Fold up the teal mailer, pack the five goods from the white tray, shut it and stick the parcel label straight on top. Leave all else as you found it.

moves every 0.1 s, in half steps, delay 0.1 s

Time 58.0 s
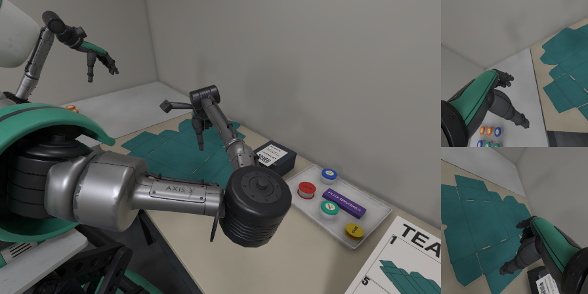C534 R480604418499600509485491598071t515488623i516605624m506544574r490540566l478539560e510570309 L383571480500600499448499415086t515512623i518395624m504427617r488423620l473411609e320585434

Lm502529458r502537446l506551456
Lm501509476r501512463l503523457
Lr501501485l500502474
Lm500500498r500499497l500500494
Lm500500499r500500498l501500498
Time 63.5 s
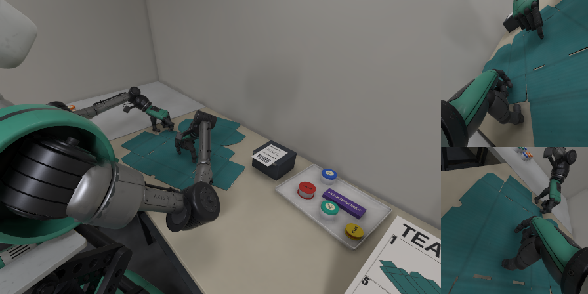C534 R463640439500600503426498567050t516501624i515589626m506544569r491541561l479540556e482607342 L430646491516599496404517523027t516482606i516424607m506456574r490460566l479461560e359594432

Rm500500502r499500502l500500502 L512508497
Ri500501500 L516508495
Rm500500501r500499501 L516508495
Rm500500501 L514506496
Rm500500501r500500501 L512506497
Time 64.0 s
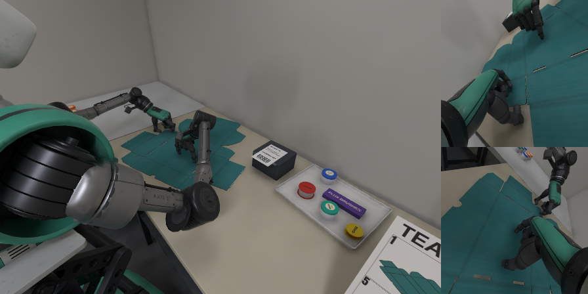C534 R463640439500600503426498567051t515501624i515589625m506544572r490540564l478540557e482607342 L432646490515599497404516523028t515484607i516424607m506456574r490460566l479461560e359594432

Rl501500501 L512504497
Rm500500501 L512502497t502497499
L511500498
L511498498
L511496498t503496498
L512496497t503495498
Rt499502500 L512494497500498500500t503495497
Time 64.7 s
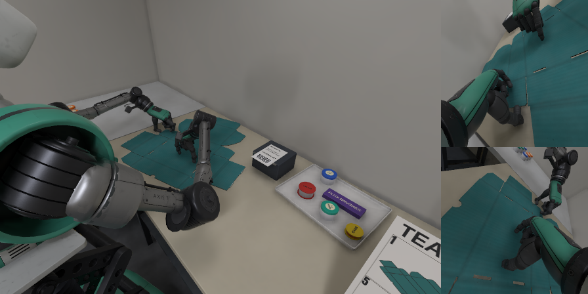C534 R463640439500600503426498567051t516500624i515589625m506544573r490541565l479540558e482607342 L432645490516599496404516524029t515484608i516424607m506456574r490460566l479461560e359595432

L514490496
L515484493t503494497
L516480492
R504534495 L520476490t504495497
L525472487
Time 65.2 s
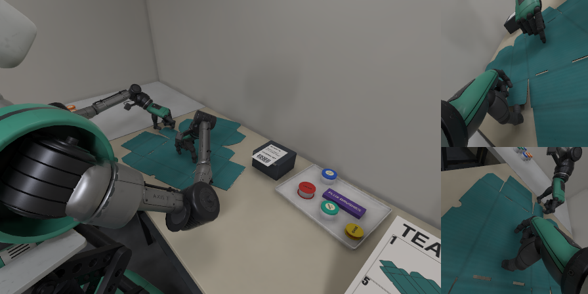C534 R463640439500600503426498567051t516500624i515588625m506544573r490541565l479540558e482607342 L432641490515599497404516523027t515482606i516424607m506456574r490460566l479461560e357595432

L530472484
L533476482
L538480479t504499499
L545482474t503501500
L554492469t503502501
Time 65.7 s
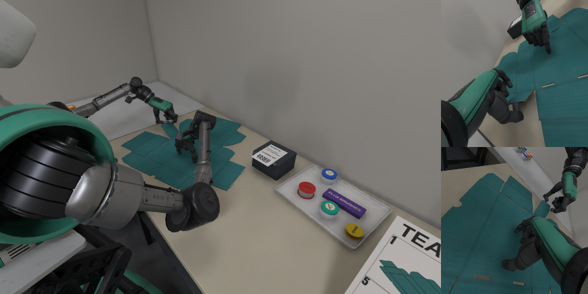C534 R463640439500600503426498567051t515500624i515589625m506544573r490541565l479540558e482607342 L438631487516599497404516523022t517478604i516424607m506456574r490460566l479461560e359594432

L559502466t502503501
L561518465t502504502
L557532467t502505502
L550530474t500504502
L541526479499500498500
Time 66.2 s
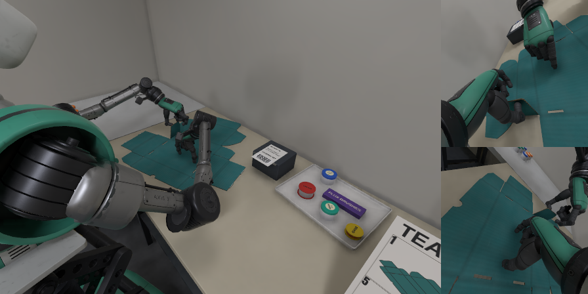C534 R463640439500600503426498567051t516501624i515589625m506544573r490541565l479540558e482607342 L452632478515599497404516523027t519482606i516424607m506456574r490460566l479461560e366595429

L532530483t498501500
L529534487
L523538491
L519536493t499500500
L512536497t499500500
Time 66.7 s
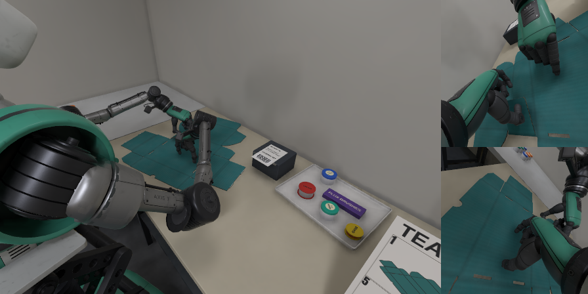C534 R463640439500600503426498567051t516501624i515589625m506544573r490541565l479540558e482607342 L459640473516599496404516523028t517483607i516424607m506456574r490460566l479461560e371596426

L509536499
L506526501t499499500
L502514503t499502501i500498501
L494488509t498504503i499496502
L484456517t498505503
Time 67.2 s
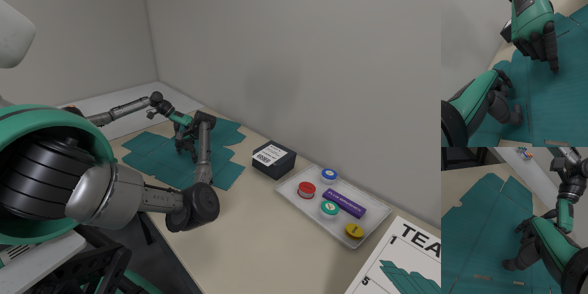C534 R463640439500600503426498567051t515501624i514589625m506544573r490541565l479540558e482607342 L460644472516599497404516523028t516483607i516423608m506456574r490460566l479461560e371597426

L473430524
L465424527
L458428531t501499499
L453436531t502498498i501502498
L435468510t501498500i500502500e441510511
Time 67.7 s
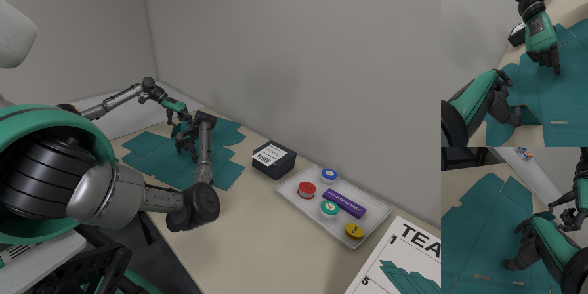C534 R463640439500600503426498567051t516501624i515589625m506544573r490541565l479540558e482607342 L451626478516599497404516523033t515487609i515420609m506456574r490460566l479461560e364594431

L417504481t501490499i501510498m500500498r500500498l500500498
L407532456497502499500t500497498i500502499m500500501r500500501l501500500
L410538445t501491497i501508497m500500499r500500499l500500499
L413542439t500502499i499497500m500500501r500500501l500500501
L416542437
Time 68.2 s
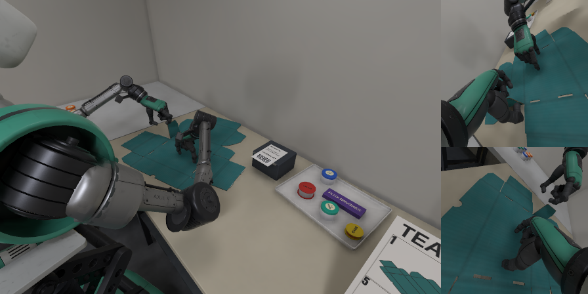C534 R463640439500600503426498567051t516501624i515589625m506544573r490541565l479540558e482607342 L430627470517598497404517523021t516478606i517429606m506456574r490460565l479461559e339607424

L418542436
L418544436i500498500
L421550436
L427556439498500504500
L451542460
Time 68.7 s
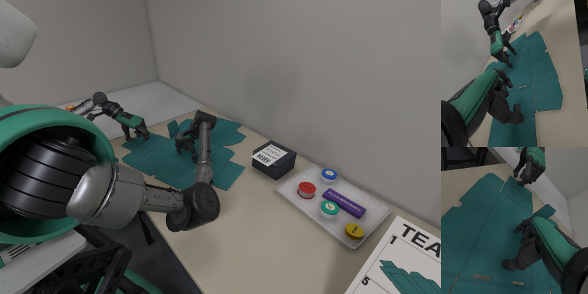C534 R463640439500600503426498567051t516501624i515589625m506544573r490541565l479540558e482607342 L408638452517599497404517523027t516482607i516424607m506456574r490460566l478461560e314612409

L482520486
hold
hold
hold
hold
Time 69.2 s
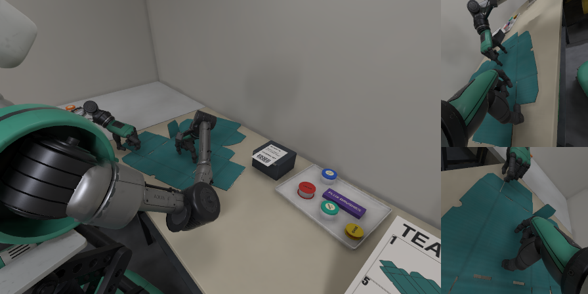C534 R463640439500600503426498567051t516501624i515589625m506544573r490541565l479540558e482607342 L403642448516599496404516523027t516482607i516424607m506456574r490460566l478461560e311612406

L502518503
L503532505
L505532504
L505520504
L509512499
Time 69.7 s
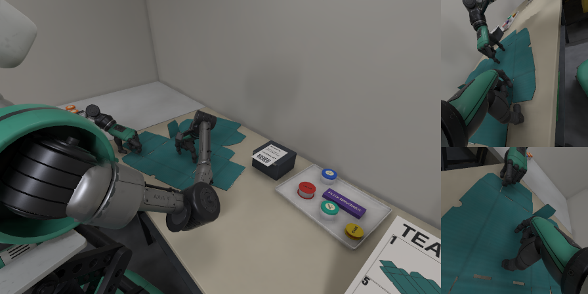C534 R463640439500600503426498567051t516501624i515589625m506544573r490541565l479540558e482607342 L404646448515599496404516523027t516482606i516424607m506456574r490460566l478461560e312613406

L512510497
L516510495
L516508495t501501500
L513508494
L511506495
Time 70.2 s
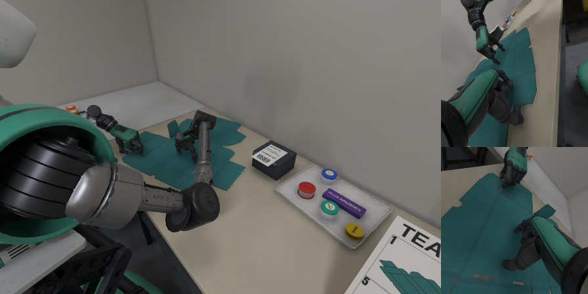C534 R463640439500600503426498567051t515500624i515589625m506544573r490541565l479540558e482607342 L405646448515599497404515523029t515484607i516424607m506456574r490460566l478461560e313613406

L511504495
Lt503498499
L510502496t503497499
L510500496t504496499
L510496496
Rt500503501 L511494498499500498500t504495498
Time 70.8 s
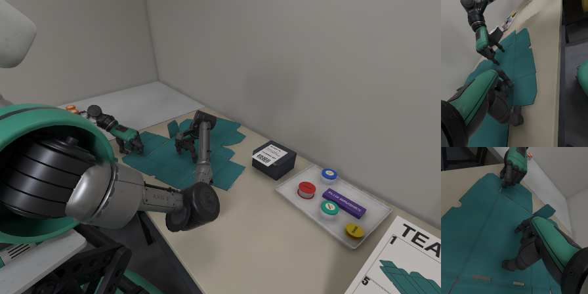C534 R463640439500600503426498567052t515500624i515589625m506544573r490541565l479540558e482607342 L406646447515599497404515524030t516485608i516424607m506456574r490460566l478461560e313613406

L509492499
L510488496t502494497
L511482495
L516478495t501495497
L517474494
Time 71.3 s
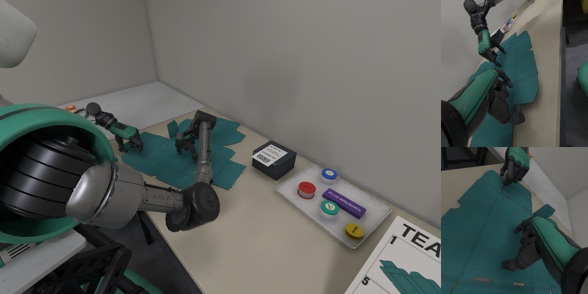C534 R463640439500600503426498567052t514499624i515588625m506544573r490541565l479540558e482607342 L406642447515599497404516524027t518482607i516424607m506456574r490460566l478461560e313613407

L521470492t500495497
L526470489t499496498
L533472484
L540476480t498498499
L546480476
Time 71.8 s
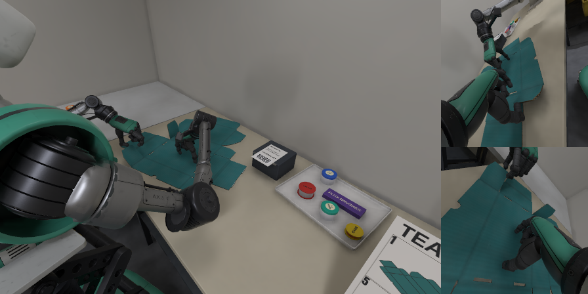C534 R463640439500600503426498567052t514499624i514588625m506544573r490541565l479540558e482607342 L411632444516599497404516524025t518480605i516424607m506456574r490460566l478461560e316612410

L555490471t498499500
L562502467t498501500
L562520467t498502501
L559534470t498504502
L549526477t499503502
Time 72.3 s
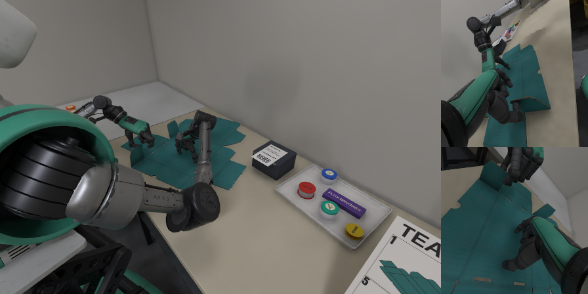C534 R464640439500600503426498567052t514499624i515589625m506544573r490541565l479540558e483607342 L425633435515599496404515524025t515480605i516424607m506456574r490460566l478461560e325615411

L538524478t499503501
L530530484t500502501
L528534488
L521536492
L517536494t501500500
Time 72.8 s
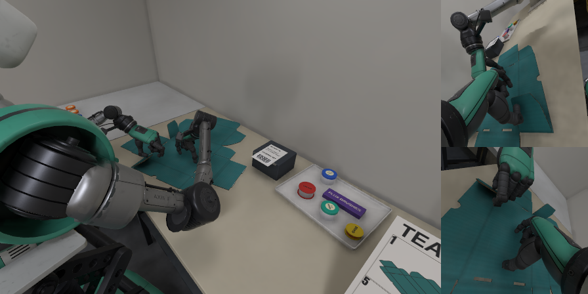C534 R464640439500600503426498567052t514499624i515589625m506544573r490541565l479540558e482607342 L433640430515599496404516524028t515483607i516424607m506456574r490460566l478461560e330618409

L512534497
L507532500e505510485
L504520502t501500500
L501512502t500503502i499497501
L494482509t500505503i499497502
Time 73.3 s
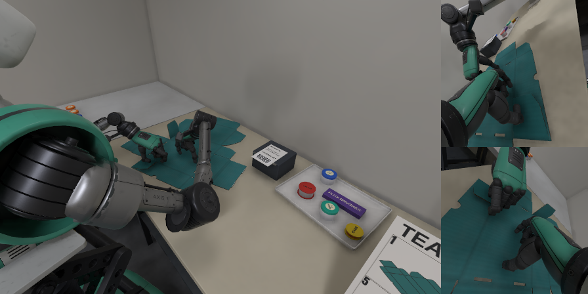C534 R463640439500600503426498567052t514499624i514589625m506544573r490541565l479540558e482607342 L434644430515599497404516524027t515482606i516423607m506456574r490460566l478461560e331619407

L480450517t500506503
L468426524
L461424529
L458430531t500499499
L457440536498502501500t501496497i501503498
